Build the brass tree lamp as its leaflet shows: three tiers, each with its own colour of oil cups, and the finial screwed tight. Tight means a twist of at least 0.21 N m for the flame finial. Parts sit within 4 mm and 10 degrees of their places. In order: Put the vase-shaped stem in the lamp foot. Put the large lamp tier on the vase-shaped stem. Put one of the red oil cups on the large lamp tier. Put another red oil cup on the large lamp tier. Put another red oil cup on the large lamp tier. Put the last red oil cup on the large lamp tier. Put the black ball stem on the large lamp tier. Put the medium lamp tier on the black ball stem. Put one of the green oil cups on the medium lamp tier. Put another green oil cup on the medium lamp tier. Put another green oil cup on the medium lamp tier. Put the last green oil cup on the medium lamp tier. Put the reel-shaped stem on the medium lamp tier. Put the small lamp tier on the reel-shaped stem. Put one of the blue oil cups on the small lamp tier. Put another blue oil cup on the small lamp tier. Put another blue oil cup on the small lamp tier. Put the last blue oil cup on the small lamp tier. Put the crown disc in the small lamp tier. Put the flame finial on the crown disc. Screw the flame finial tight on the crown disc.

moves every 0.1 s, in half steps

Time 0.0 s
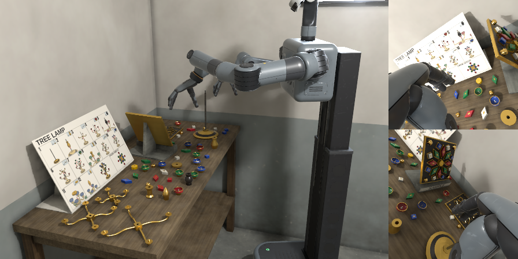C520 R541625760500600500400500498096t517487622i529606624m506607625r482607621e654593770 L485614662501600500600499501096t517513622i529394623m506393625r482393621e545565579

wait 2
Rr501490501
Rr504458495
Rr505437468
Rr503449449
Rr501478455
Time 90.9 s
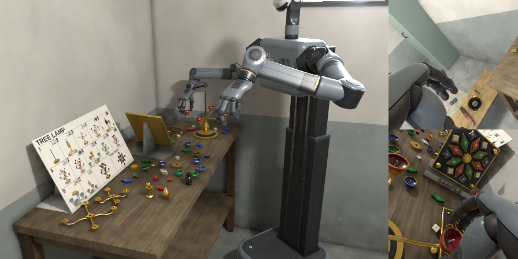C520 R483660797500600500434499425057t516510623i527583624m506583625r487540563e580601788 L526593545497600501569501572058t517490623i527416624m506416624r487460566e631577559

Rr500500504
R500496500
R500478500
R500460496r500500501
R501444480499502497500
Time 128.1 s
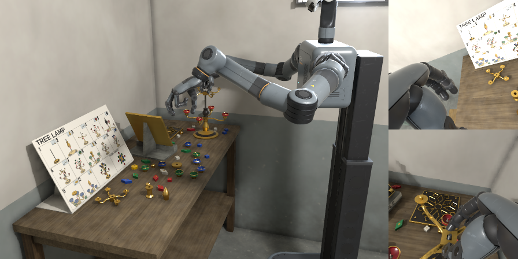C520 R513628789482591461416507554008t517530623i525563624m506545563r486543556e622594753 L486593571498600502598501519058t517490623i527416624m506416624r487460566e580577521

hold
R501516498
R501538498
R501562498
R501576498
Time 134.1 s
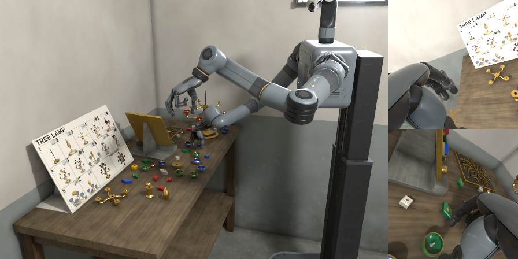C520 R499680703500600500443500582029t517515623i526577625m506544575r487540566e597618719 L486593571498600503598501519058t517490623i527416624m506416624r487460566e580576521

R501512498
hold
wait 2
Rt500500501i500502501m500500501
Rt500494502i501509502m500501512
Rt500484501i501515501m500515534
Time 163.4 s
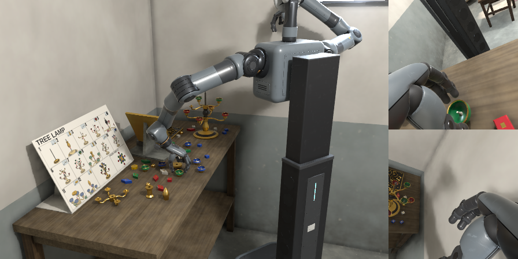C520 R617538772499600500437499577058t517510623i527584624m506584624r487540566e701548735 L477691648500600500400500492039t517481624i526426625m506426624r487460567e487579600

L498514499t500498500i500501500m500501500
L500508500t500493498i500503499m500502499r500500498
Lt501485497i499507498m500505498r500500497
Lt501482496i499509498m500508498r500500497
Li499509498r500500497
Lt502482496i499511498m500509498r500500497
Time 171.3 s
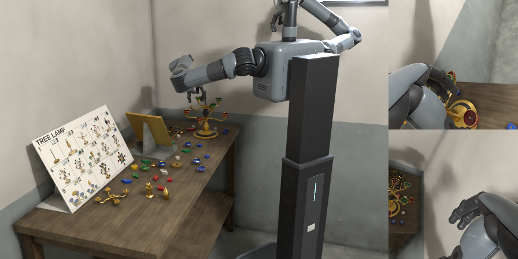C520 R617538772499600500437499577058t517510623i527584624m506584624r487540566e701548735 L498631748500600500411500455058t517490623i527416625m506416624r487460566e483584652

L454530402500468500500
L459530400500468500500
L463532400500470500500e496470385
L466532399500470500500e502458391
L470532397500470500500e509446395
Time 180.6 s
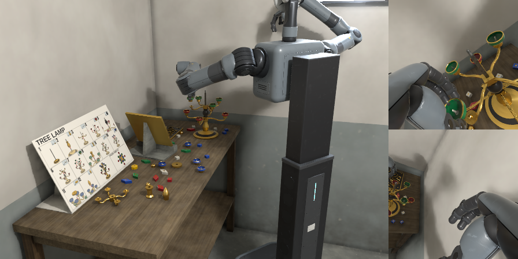C520 R617538772499600500437499577058t517510623i527584624m506584624r487540566e701548735 L492634778499600501478500402031t517477623i526430624m506428624r487458557e489588665

L507520499
L505524498
L503524499
L503520499
L503516499
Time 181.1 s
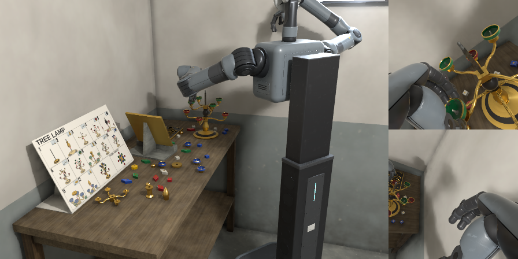C520 R617538772499600500437499577058t517510623i527584624m506584624r487540566e701548735 L493640778500600500478500402031t517477623i526430624m506428624r487458557e490591665

L500514500
L500510500
L500506500
hold
hold
Lt501484496i500507498r500499499
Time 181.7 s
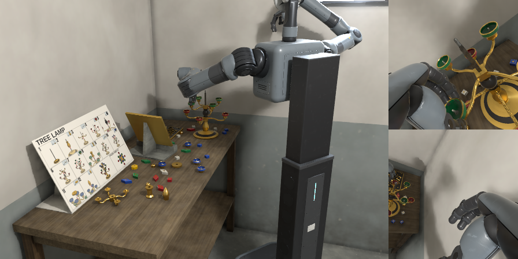C520 R617538772499600500437499577058t517510623i527584624m506584624r487540566e701548735 L493642778499600501478500402031t517477623i526430624m506428624r487458557e491592665

L500498500t501492499i500503500m500504499r500499500
Lt500501500i500499500m500500501r500501500
Lm500499500r500501501
Lt500501500i500498500m500498500
Lt500502500i500498500m500498499
Lt500503500i500497500m500497500
Lt500509500i501491500m500492500r500501504
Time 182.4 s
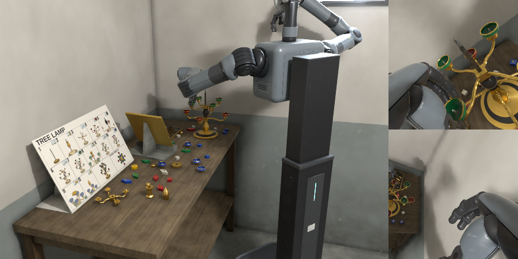C520 R617538772499600500437499577058t517510623i527584624m506584624r487540566e701548735 L493642778499600500478500402038t517480623i526427624m506425624r487458557e491592665

Lt500510500i501490500m500491500r500501505
Li501492500r500502506
Lr500501505
Lr500500504
L500496500
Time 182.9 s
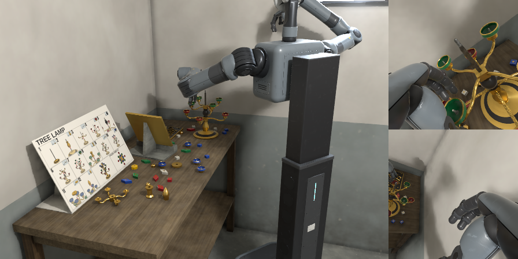C520 R617538772499600500437499577058t517510623i527584624m506584624r487540566e701548735 L493642778499600500478500402057t517490623i527417625m506416624r487460565e491592665

L500478500
L498458495501500498500r500500501
L490448472502496496500
L481452445503490495500e467482442
L471468420501488494500
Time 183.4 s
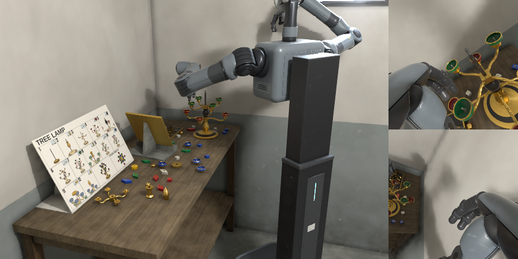C520 R617538772499600500437499577058t517510623i527584624m506584624r487540566e701548735 L491632772502600502482502402058t517490623i527416625m506416624r487460567e486588658

L464486403502486492500t500496500i500503500m500503500
L463500396502486492500t500494500i499505500m500505500
L467508393500486491500m500505500
L471514395500486491500t500498500i500501500m500501500
L473520394500486491500t500492500i500504500m500503500r500500498
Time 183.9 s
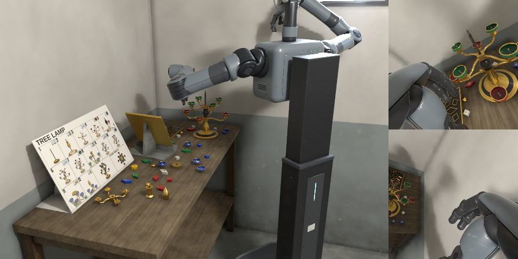C520 R617538772499600500437499577058t517510623i527584624m506584624r487540566e701548735 L482632745508600505496505400048t517485623i526421625m506421624r487460567e481585629

L476524393500486491500t500498500i500501500m500501500r500500499
L478524394502486492500t500492499i500505500m500505499r500500498
L477526396502486492500t500503500i500499500m500500501r500500501
L479528397500486491500i500499500m500499500
L480528398500486491500
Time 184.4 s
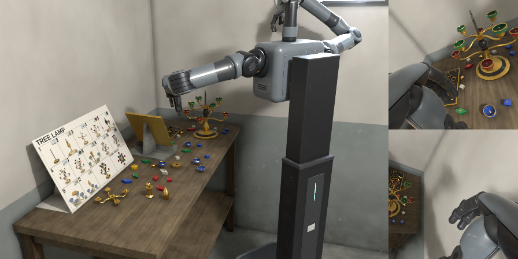C520 R617538772499600500437499577058t517510623i527584624m506584624r487540566e701548735 L475638716515599508510507401043t517482623i526423625m506423625r487460566e485572602

Re500500500 L482528399500488491500e520406447
L487526412499490493500e515406474
L489522429501490494500e511414497
L490522436501492494500e513444493
L489526425499490493500e532514447
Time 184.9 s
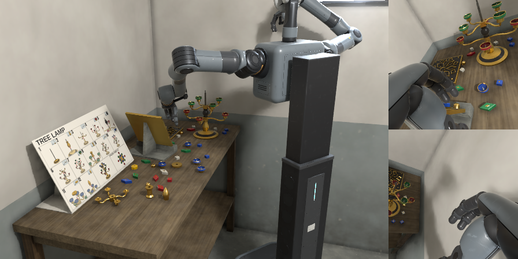C520 R617538772499600500437499577058t517510623i527584624m506584624r487540566e701548735 L471644694520597512521508403046t517484623i526422625m506422624r487460566e489550595

L482530403499486493500
L474530388501484494500
L475530386502486492500
L477532392500486491500e563546442
L476532398499486493500
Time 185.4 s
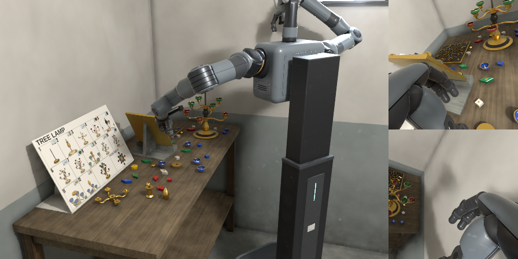C520 R617538771499600500437499577058t517510623i527584624m506584624r487540566e701548735 L465652666525595517535507406046t517484623i526422625m506422624r487460566e506565573

L476534402499486493500
L475534400500486491500
L472534396500484491500
L470534397502484492500e533530488
L469534399502486492500
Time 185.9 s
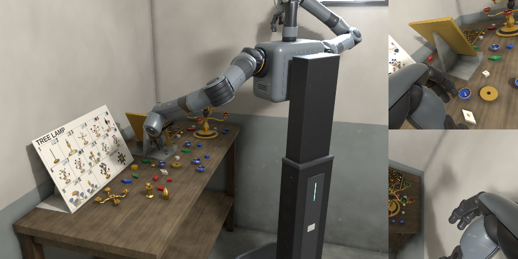C520 R617538772499600500437499577058t517510623i527584624m506584624r487540566e701548735 L458662639529593522548506412046t517484623i526422625m506422624r487460566e520575566

L465534401502486492500
L462534402500486491500
L462534402500486491500
L460536403501484494500e486530520
L457536404501484494500
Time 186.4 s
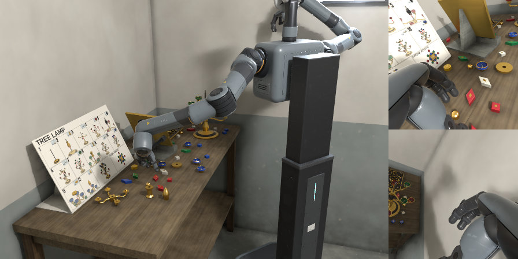C520 R617538772499600500437499577058t517510623i527584624m506584624r487540566e701548735 L448671612532590528560503420046t517484623i526422625m506422624r487460566e521585568

L460532412501486494500
L463530423499488493500
L471524442498490495500
L478516460499494497500
L488508476
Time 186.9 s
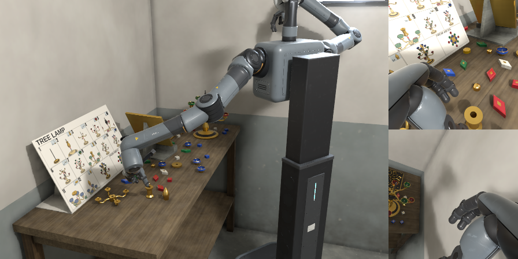C520 R617538772499600500437499577058t517510623i527584624m506584624r487540566e701548735 L440678594534588533568501426046t517484623i526422625m506422624r487460566e511593579

L496502491498498499500
hold
hold
hold
hold
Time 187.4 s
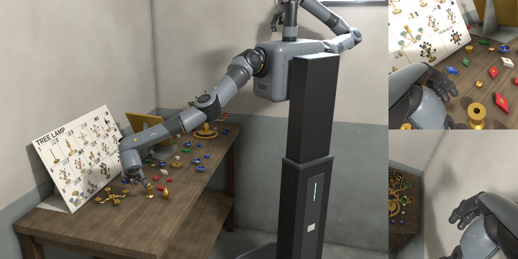C520 R617538772499600500437499577058t517510623i527584624m506584624r487540566e701548735 L439679593534588532568500427046t517484623i526422625m506422624r487460566e510593580

L505512507
L512524515
L519536521
L522542523t500497500i500503500m500502500
L520540522t500491500i499508500m500508500
